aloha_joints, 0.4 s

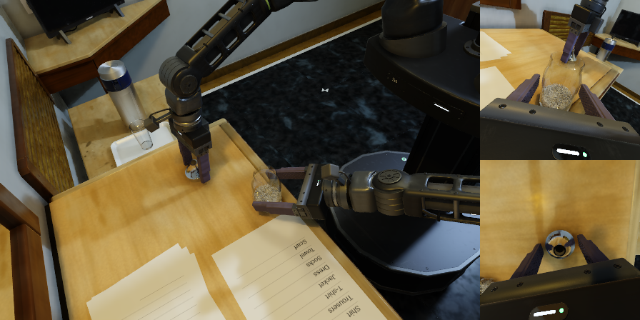R joints 0 72 -3 41 -18 62 -3, 718 -193 20, 11 2 -99, 15 -99 0, 72. L joints 53 82 53 107 -22 -7 -81, 616 -20 41, 59 -73 -34, -78 -63 0, 82. Torso joints 530. Camera 823 354 624, -26 -62 -74, -86 50 -11
[0.917, 1.431, 0.929, 1.865, -0.379, -0.126, -1.418, 0.74, -0.001, 1.254, -0.055, 0.713, -0.313, 1.074, -0.052, 0.65, 0.530]

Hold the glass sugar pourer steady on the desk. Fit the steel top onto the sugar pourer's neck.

[0.903, 1.435, 0.926, 1.853, -0.376, -0.129, -1.415, 0.74, 0.000, 1.259, -0.058, 0.715, -0.315, 1.061, -0.050, 0.65, 0.530]
